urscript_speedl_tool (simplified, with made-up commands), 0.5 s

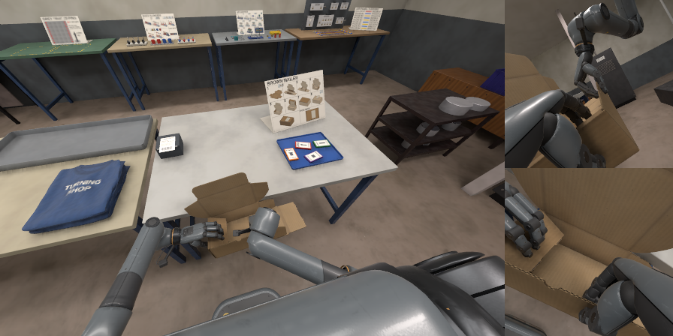R 10 691 237, 0 94 -34, -12 34 93, 0, tips 16 36 122, 24 48 123, 6 51 123, -13 53 120. L -159 731 235, 63 77 0, -73 60 -32, 53, tips 17 -16 124, 27 -85 125, 6 -86 125, -16 -84 121. Base. Head -14 49. Camera 1459, 0 75 66, 100 0 0

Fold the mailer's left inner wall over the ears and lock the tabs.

right: speedl(in_tool([0.000, 0.000, 0.000, 0.00, 0.00, 0.00]), a=5)
right: rq_move(255)
right: set_thumb([0.000, 0.000, 0.000])
right: set_index([0.000, 0.000, 0.000])
right: set_middle([0.000, 0.000, 0.000])
right: set_ring([0.000, 0.000, 0.000])
left: speedl(in_tool([0.000, 0.013, 0.004, -0.16, -0.01, 0.00]), a=5)
left: rq_move(143)
left: set_thumb([0.000, -0.008, -0.002])
left: set_index([-0.001, 0.007, -0.002])
left: set_middle([0.000, 0.007, -0.001])
left: set_ring([0.000, 0.002, 0.001])
set_base([0.000, 0.000, 0.000])
set_head([0.00, 0.00])
